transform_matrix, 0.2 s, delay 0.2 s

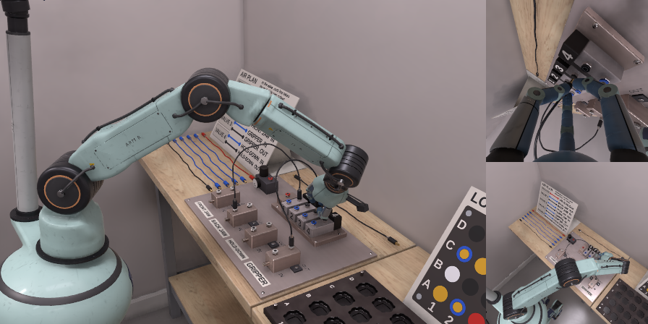R 539 -235 87, 29 58 -76, -96 21 -21, 12, tips 0 -3 144, 16 10 146, -17 10 152. Camera -279 -1015 755, 53 73 -44, 81 -59 -2
matrix: -0.040 -0.956 0.292 0.539 -0.784 0.211 0.584 -0.235 -0.620 -0.205 -0.757 0.087; gripper: 0.012; thumb: 0.000 -0.003 0.144; index: 0.016 0.010 0.146; middle: -0.017 0.010 0.152

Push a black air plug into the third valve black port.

matrix: -0.040 -0.956 0.292 0.538 -0.784 0.211 0.584 -0.231 -0.620 -0.206 -0.757 0.082; gripper: 0.000; thumb: 0.000 0.003 0.141; index: 0.017 0.009 0.146; middle: -0.006 0.001 0.147
